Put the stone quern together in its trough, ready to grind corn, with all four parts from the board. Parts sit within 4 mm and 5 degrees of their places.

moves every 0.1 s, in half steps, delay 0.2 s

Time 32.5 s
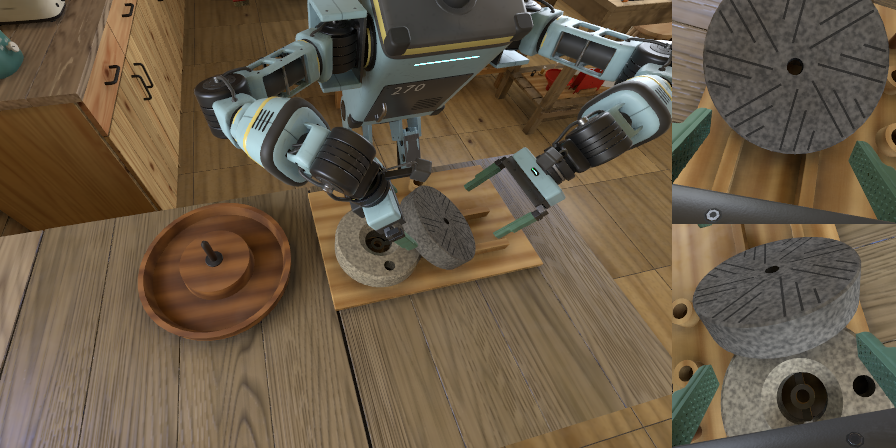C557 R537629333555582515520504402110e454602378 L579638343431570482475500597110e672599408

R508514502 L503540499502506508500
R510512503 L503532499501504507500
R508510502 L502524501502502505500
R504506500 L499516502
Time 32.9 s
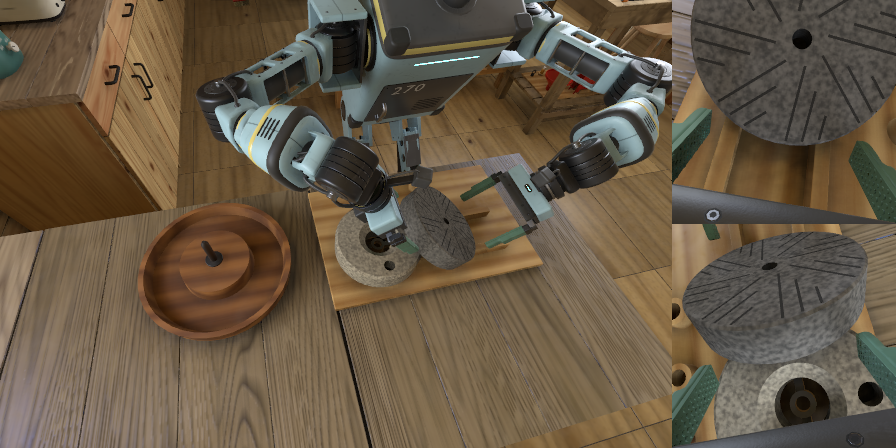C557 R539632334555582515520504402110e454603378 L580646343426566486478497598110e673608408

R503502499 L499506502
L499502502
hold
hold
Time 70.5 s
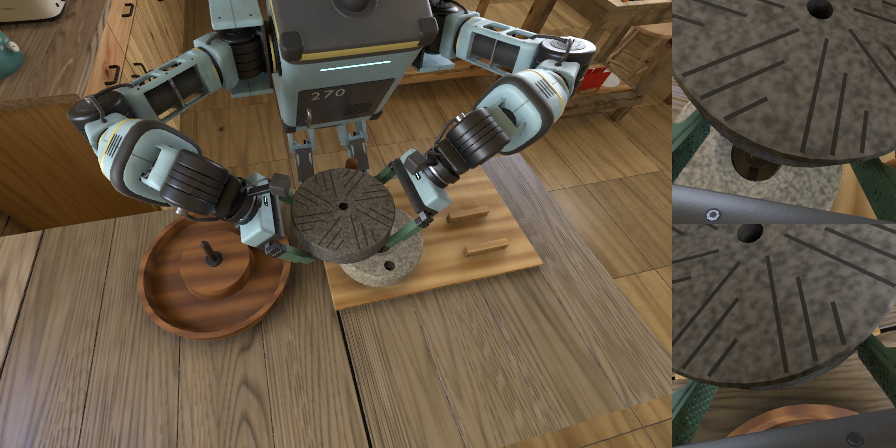C557 R490629327563576514521501402110e399605369 L523629334438576483473500596110e613590399

B499491500
B499491500
B499490500
B499490500
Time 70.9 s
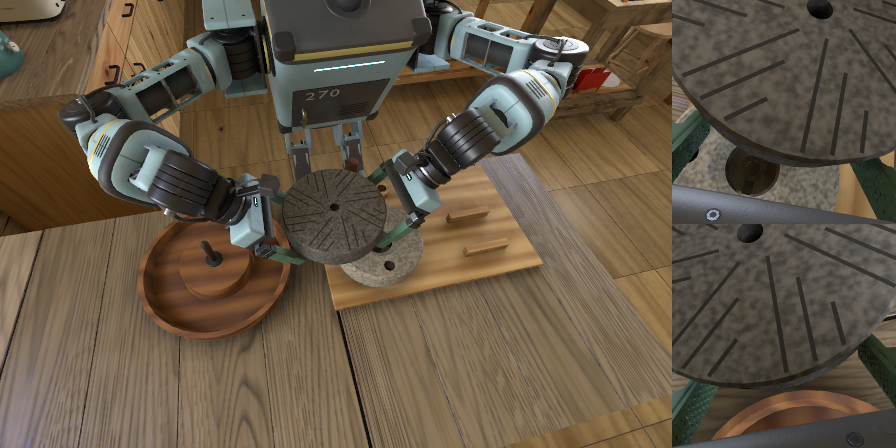C557 R487629326563576514521501402110e396605368 L520629334438576483473500596110e609590398

B499490500
B499490500
B499490500
B499491500
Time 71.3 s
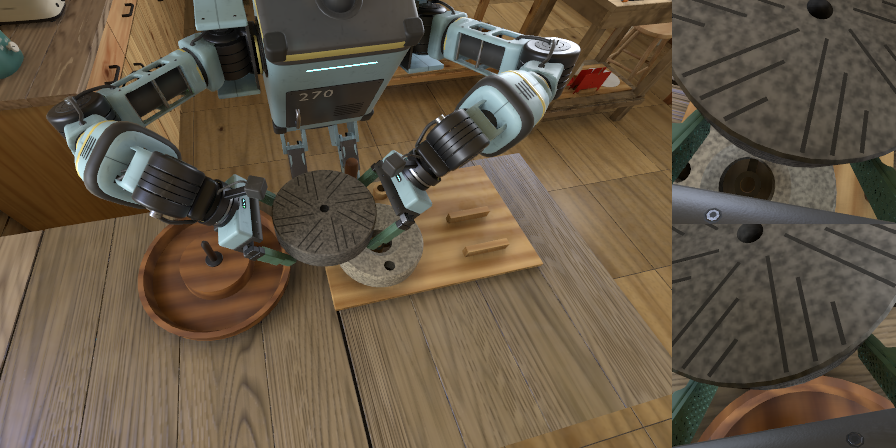C557 R482629326563576514521501402110e391605367 L515629333438576483473500596110e605590397

B499492500
B499494500
B499495500
B499496500
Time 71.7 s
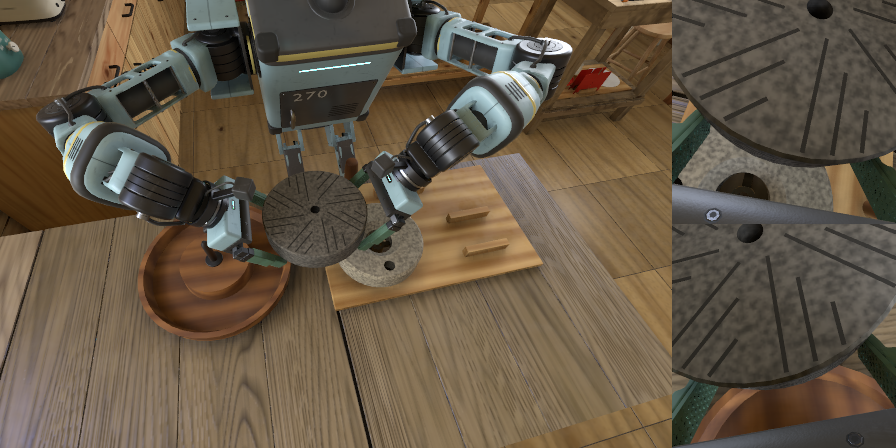C557 R479629325563576514521501402110e388605367 L512629332438576483473500596110e601590397

hold
hold
B500499500
B500497500
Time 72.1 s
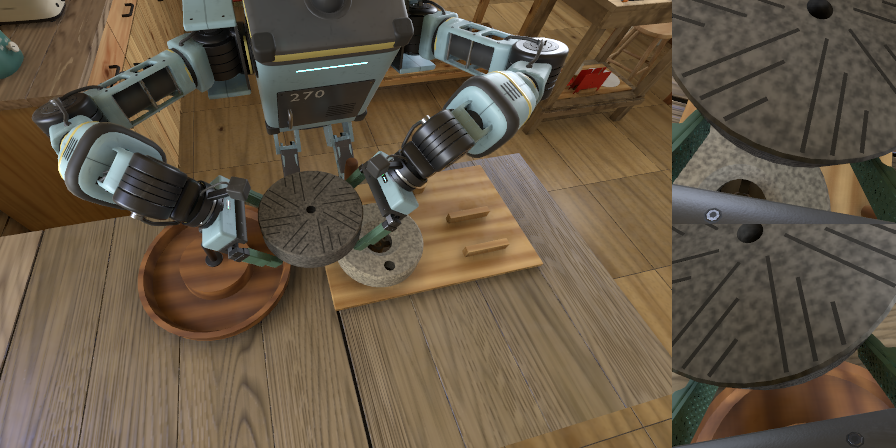C557 R478629325563576514521501402110e387605367 L511629332438576483473500596110e600590397

B500495500
B500494500
B499493500
B499492500
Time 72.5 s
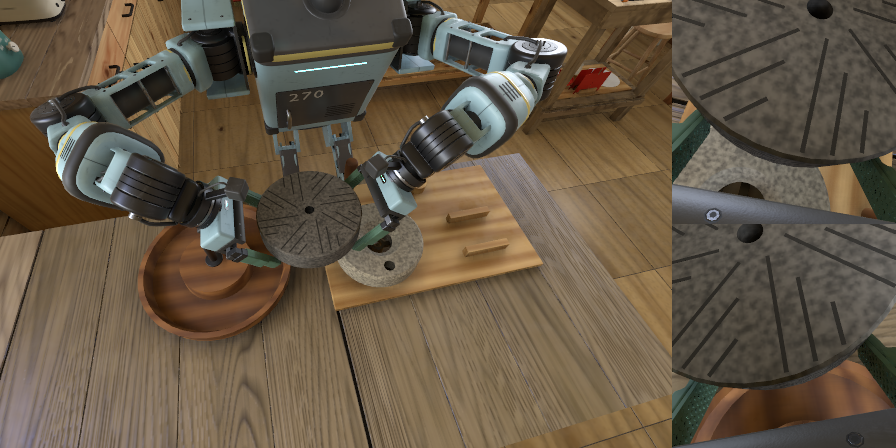C557 R476629325563576514521501402110e385605366 L509629332438576483473500596110e598590396

B499491500
B499490500
B498490499
B499490499
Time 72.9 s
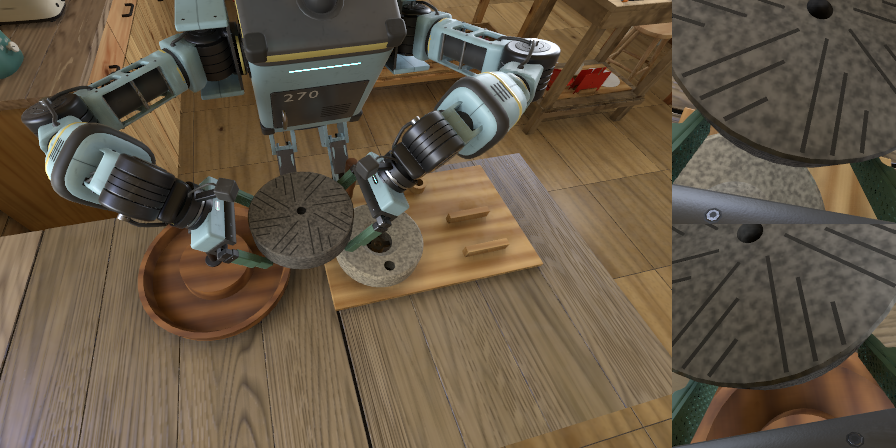C557 R472629324563576514521501402110e381605366 L505629331438576483473500596110e595590396

B499490500
B499490500
B499491500
B499492500
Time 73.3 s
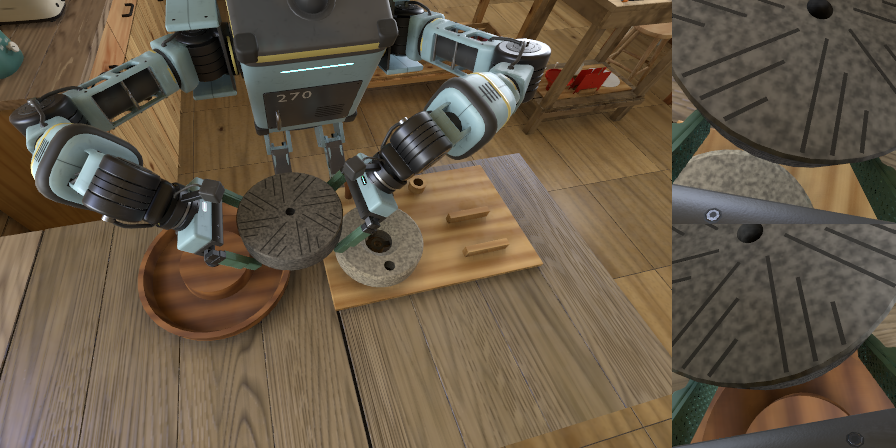C557 R467629323563576514521501402110e377605366 L500630331438576483474500596110e590590395

B499493500
B499494500
B499495500
B500497500
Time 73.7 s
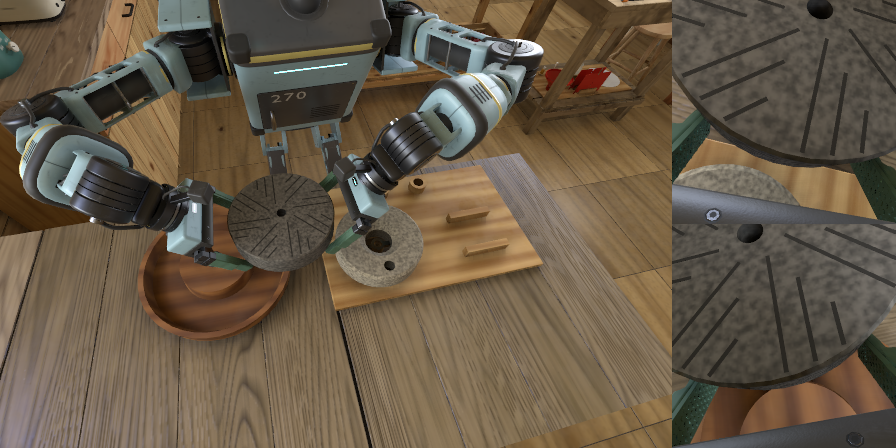C557 R465629323563576514521501402110e374605365 L498629330438576483473500596110e587590395

hold
B500499500
B499498500
B499496500
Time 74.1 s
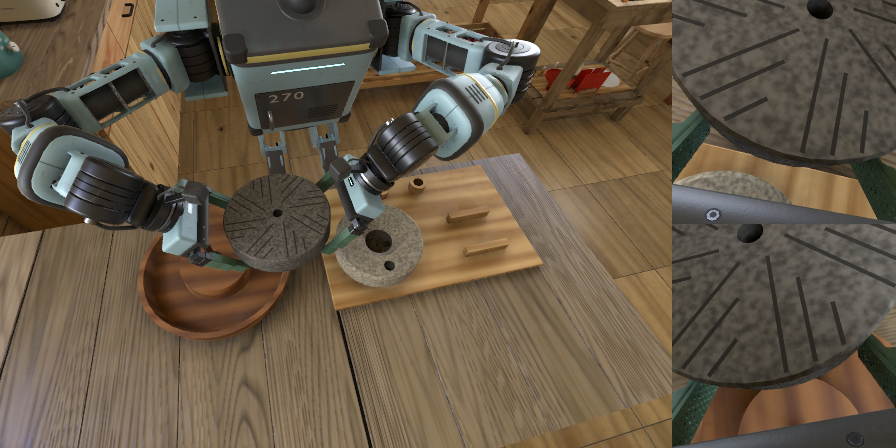C557 R464629323563576514521501402110e373605365 L497630330438576483473500596110e586590394

B500495500
B500493500
B499492500
B499491500
